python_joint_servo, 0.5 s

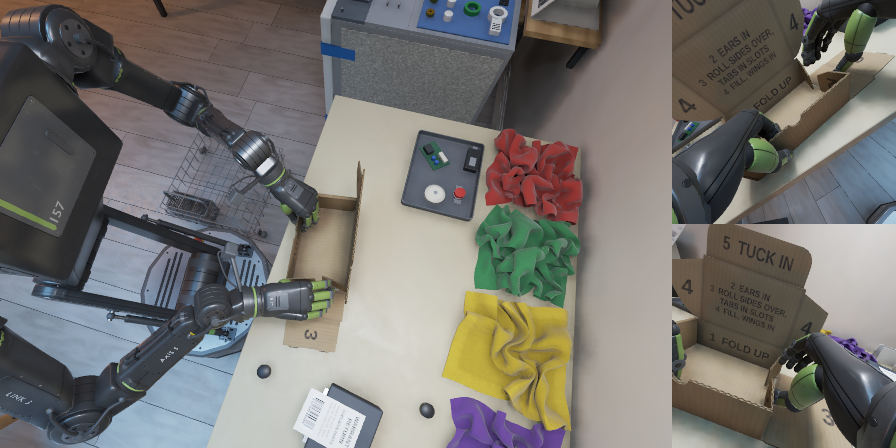R joints 11 25 -39 112 -10 -46 63, 493 -61 855, 42 38 -83, 90 -5 43, 40, tips 14 19 124, 21 74 125, 4 74 125, -12 75 122, -27 77 109. L joints 11 24 -30 116 21 -70 26, 430 89 818, 0 -19 -98, -96 28 -5, 0, tips 16 -43 124, 21 -56 126, 4 -52 124, -12 -49 121, -27 -51 109. Torso joints 443. Base. Camera 565 -213 1615, -6 37 -93, 99 12 -1
right.servo_j([0.190, 0.443, -0.689, 1.961, -0.171, -0.797, 1.104])
right.gripper.move(0.040)
right.move_thumb(0.014, 0.019, 0.124)
right.move_index(0.021, 0.074, 0.125)
right.move_middle(0.004, 0.074, 0.125)
right.move_ring(-0.012, 0.075, 0.122)
right.move_little(-0.027, 0.077, 0.109)
left.servo_j([0.185, 0.422, -0.527, 2.016, 0.373, -1.213, 0.450])
left.gripper.move(0.000)
left.move_thumb(0.016, -0.043, 0.124)
left.move_index(0.021, -0.056, 0.126)
left.move_middle(0.004, -0.052, 0.124)
left.move_ring(-0.012, -0.049, 0.121)
left.move_little(-0.027, -0.051, 0.109)
torso.move(0.443)
base.move(0.000, 0.000, 0.000)

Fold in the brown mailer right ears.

right.servo_j([0.386, 0.397, -0.784, 1.928, 0.179, -1.078, 0.981])
right.gripper.move(0.039)
right.move_thumb(0.016, 0.020, 0.124)
right.move_index(0.021, 0.074, 0.126)
right.move_middle(0.004, 0.074, 0.126)
left.servo_j([0.181, 0.424, -0.530, 2.005, 0.377, -1.209, 0.445])
left.move_thumb(0.016, -0.080, 0.102)
left.move_index(0.019, -0.030, 0.112)
left.move_middle(0.005, -0.049, 0.123)
left.move_ring(-0.012, -0.046, 0.119)
